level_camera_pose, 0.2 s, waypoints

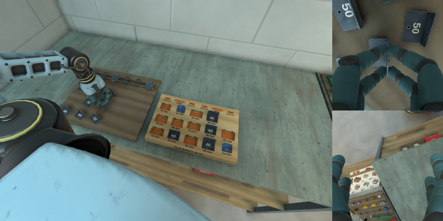R 465 278 -62, 0 100 0, -81 0 59, 112, tips 19 -66 131, 19 66 131, -19 66 131, -19 -66 131. L -279 549 431, 7 100 6, 73 -9 68, 0, tips 18 7 131, 19 -5 131, -19 -6 131, -19 6 131. Base. Head 36 56. Camera 601, 0 83 56, 100 0 0
R616570235500600500419500559112t500500500i500500500m500500500r500500500 L430637358507600506573491568000t500500500i500500500m500500500r500500500 B500500500 E500500

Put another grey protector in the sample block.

L433629357507600506573491568000t500488494i500520489m500518491r500483491
